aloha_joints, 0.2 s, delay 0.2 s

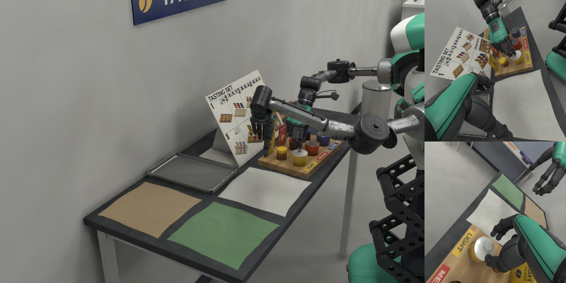R joints 90 27 -79 100 79 -60 5, 481 80 932, 1 1 -100, 38 93 1, 38, tips 15 21 125, 24 73 125, 7 73 125, -10 40 66, -21 39 59. L joints 91 39 -48 48 98 -107 -76, 595 307 1022, 0 0 -100, 0 100 0, 96, tips 15 12 123, 21 -106 124, 4 -106 125, -13 -107 122, -28 -104 102. Torso joints 210. Base. Camera 523 1688 1676, 16 -89 -42, -99 -17 -3
[1.593, 0.684, -0.838, 0.838, 1.711, -1.860, -1.332, 1.00, 0.015, 0.012, 0.123, 0.021, -0.106, 0.124, 0.004, -0.106, 0.125, -0.013, -0.107, 0.122, -0.028, -0.104, 0.102, 1.572, 0.465, -1.385, 1.754, 1.384, -1.055, 0.093, 0.39, 0.015, 0.021, 0.125, 0.024, 0.073, 0.125, 0.007, 0.073, 0.125, -0.010, 0.040, 0.066, -0.021, 0.039, 0.059, 0.210, 0.000, 0.000, 0.000]

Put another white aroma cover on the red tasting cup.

[1.592, 0.685, -0.838, 0.839, 1.712, -1.860, -1.331, 1.00, 0.015, 0.012, 0.123, 0.021, -0.106, 0.124, 0.004, -0.106, 0.125, -0.013, -0.107, 0.122, -0.028, -0.104, 0.102, 1.552, 0.661, -1.341, 1.938, 1.418, -1.079, 0.086, 0.39, 0.015, 0.021, 0.125, 0.024, 0.073, 0.125, 0.007, 0.073, 0.125, -0.010, 0.040, 0.066, -0.021, 0.040, 0.059, 0.210, 0.000, 0.000, 0.000]
